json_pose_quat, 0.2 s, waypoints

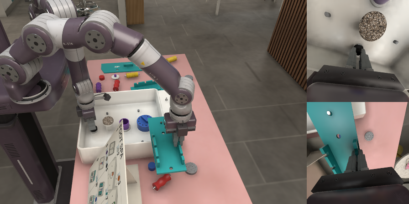R 538 -346 972, 0 1 -100, 100 1 0, 8. L 211 -95 833, 0 0 -100, 17 -99 0, 15. Base. Camera 383 -887 1637, 10 75 -66, 99 -13 0
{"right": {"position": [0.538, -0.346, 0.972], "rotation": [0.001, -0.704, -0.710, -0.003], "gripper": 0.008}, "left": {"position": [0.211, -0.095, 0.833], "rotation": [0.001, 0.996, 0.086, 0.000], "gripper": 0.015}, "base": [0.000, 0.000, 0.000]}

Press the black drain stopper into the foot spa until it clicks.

{"right": {"position": [0.538, -0.346, 0.973], "rotation": [0.003, -0.704, -0.710, -0.001], "gripper": 0.000}, "left": {"position": [0.211, -0.094, 0.831], "gripper": 0.008}}
